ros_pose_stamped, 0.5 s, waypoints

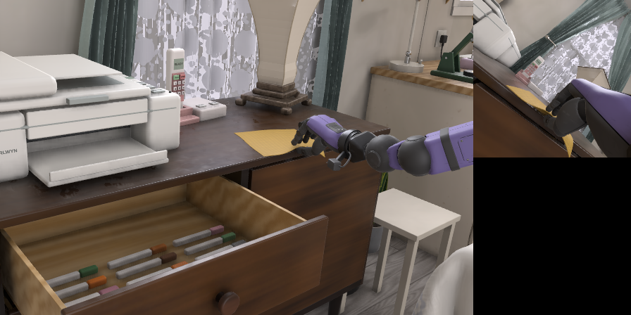R 477 95 744, 74 -6 -67, 67 0 74, 6, tips 16 39 122, 21 59 122, 4 61 123, -13 57 120, -28 59 108. Base. Camera -305 961 1123, 71 -61 -34, -63 -77 7
pose: {position: {x: 0.4768, y: 0.0950, z: 0.7445}, orientation: {x: 0.653, y: 0.637, z: 0.267, w: 0.309}}
gripper: {position: 0.0059}
thumb: {thumb_x: 0.0156, thumb_y: 0.0388, thumb_z: 0.1221}
index: {index_x: 0.0209, index_y: 0.0588, index_z: 0.1220}
middle: {middle_x: 0.0041, middle_y: 0.0607, middle_z: 0.1226}
ring: {ring_x: -0.0127, ring_y: 0.0569, ring_z: 0.1196}
little: {little_x: -0.0280, little_y: 0.0586, little_z: 0.1077}
base: {forward: 0.0000, left: 0.0000, turn_left: 0.000}

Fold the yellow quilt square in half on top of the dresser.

gripper: {position: 0.0049}
thumb: {thumb_x: 0.0145, thumb_y: 0.0388, thumb_z: 0.1221}
index: {index_x: 0.0209, index_y: 0.0610, index_z: 0.1227}
middle: {middle_x: 0.0041, middle_y: 0.0568, middle_z: 0.1226}
ring: {ring_x: -0.0117, ring_y: 0.0569, ring_z: 0.1196}
little: {little_x: -0.0270, little_y: 0.0586, little_z: 0.1077}
